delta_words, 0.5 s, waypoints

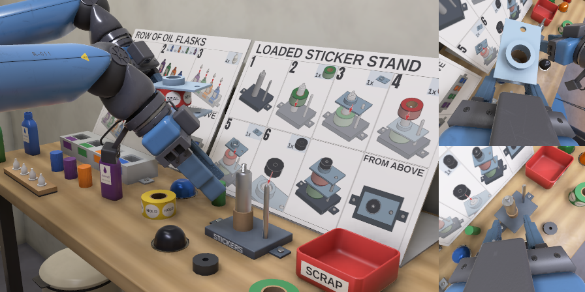R -9 269 693, 66 75 3, 4 0 -100, 47. L -101 195 851, 59 74 -31, -46 0 -89, 57. Camera 357, 0 29 96, 100 0 0

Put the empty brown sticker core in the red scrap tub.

R right 46 down 52 tipaway 0 L right 0 tipaway 0 close 8
